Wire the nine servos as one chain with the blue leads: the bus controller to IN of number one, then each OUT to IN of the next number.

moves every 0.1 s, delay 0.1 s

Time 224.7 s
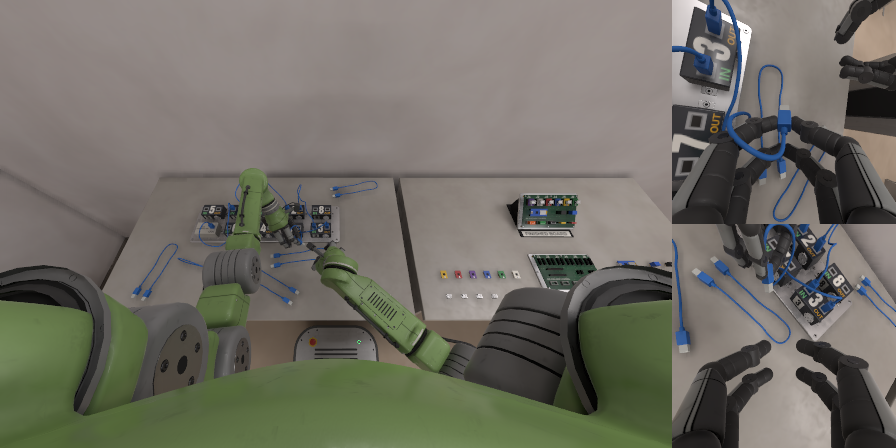C561 R491678316486586549562470572027t518479647i518522647m482522647r482479647e555615233 L458683334536586463508458410008t518512645i518488645m482495647r482504647e444614282 E500560

L479497512519521498500
L479497512519522500500
L480496512518522501500
L481496512518523502500
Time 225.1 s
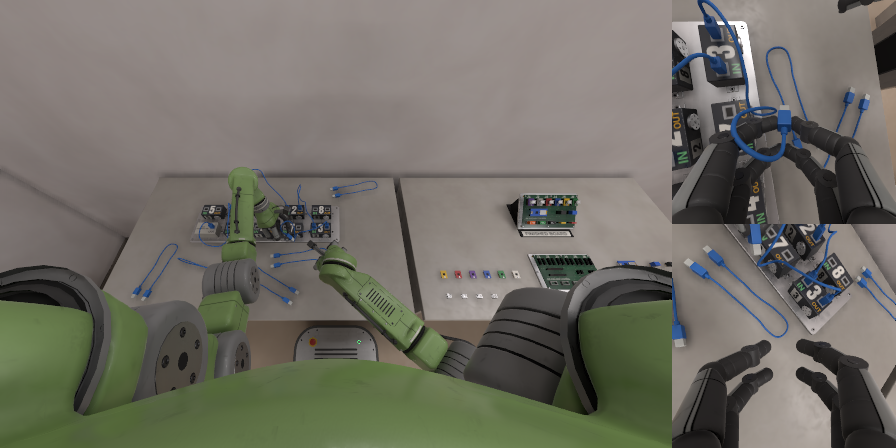C561 R492678317489587547562469572027t518479647i518522647m482522647r482479647e554614234 L448682340529593479477485404008t518512645i518488645m482495647r482504647e442619277 E500560

L481496512517523502500
L481496511517523503500
L481495511516523505500
L481495511516523506500
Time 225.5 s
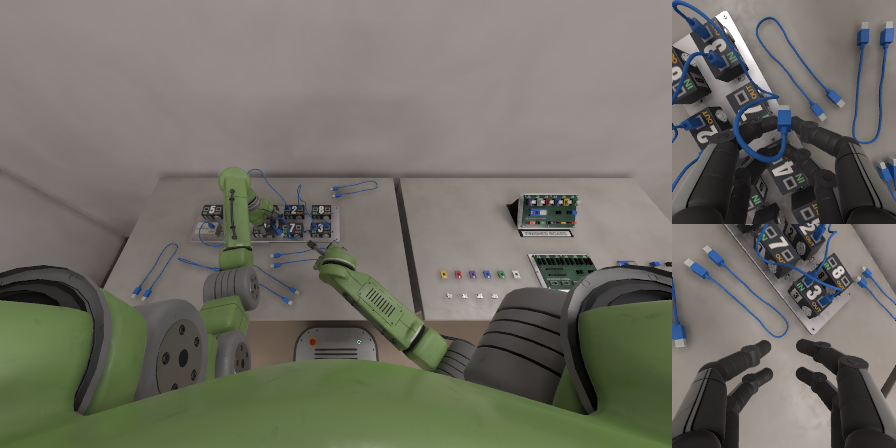C561 R492678317489587547562469572027t518479647i518522647m482522647r482479647e554614234 L440681346522597495445508417008t518512645i518488645m482495647r482504647e442623274 E500560

L482495511516524507500
L483495510515524508500
L482495510514523509500
L482495509514523509500
